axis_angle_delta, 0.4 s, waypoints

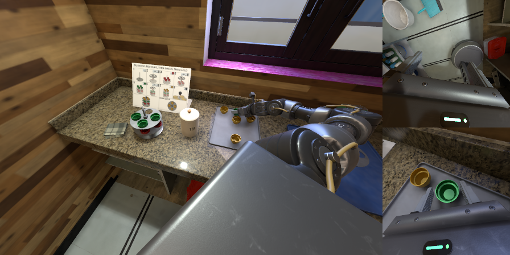R 389 -750 44, 72 -26 -64, -34 -94 0, 64. L 338 458 242, 0 0 -100, 0 -100 0, 110. Base. Head -43 47. Camera 108 -54 602, 50 -47 -73, -68 -73 0

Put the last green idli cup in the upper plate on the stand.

right position: 0.0 0.0 0.0; rotation: -0.72 0.69 0.00 0.5; gripper: 4.2
left position: 0.0 0.0 0.0
base: 0.0 0.0 0.0
head: 0.1 0.1
